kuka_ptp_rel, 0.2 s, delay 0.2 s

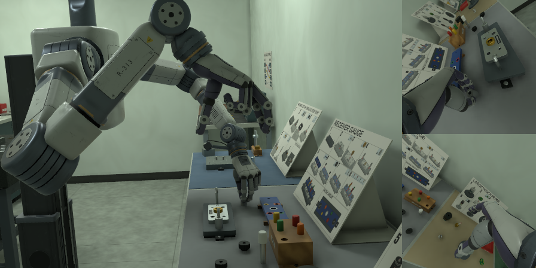R joints 6 60 29 123 65 -99 15, 432 -442 355, 0 0 -100, 100 0 0, 96, tips 15 -12 123, 23 106 124, 6 106 125, -10 40 66, -21 39 59. L joints 77 45 -120 94 101 -17 -36, 489 150 27, 1 0 -100, -34 94 0, 15, tips 15 -30 124, 24 -60 126, 6 -60 125, -10 -40 65, -22 -39 59. Torso joints 839. Base. Camera 394 -1227 475, -3 99 -16, 100 2 -5

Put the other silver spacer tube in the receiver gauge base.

L: PTP_REL {A1 0.39, A2 0.22, A3 -0.03, A4 0.38, A5 -0.16, A6 -0.22, A7 0.32}
L: GRIP(0.2)
L: SET_ring({ring_x 0.1, ring_y 0.1, ring_z -2.5})
L: SET_little({little_x 0.2, little_y -0.3, little_z -1.2})
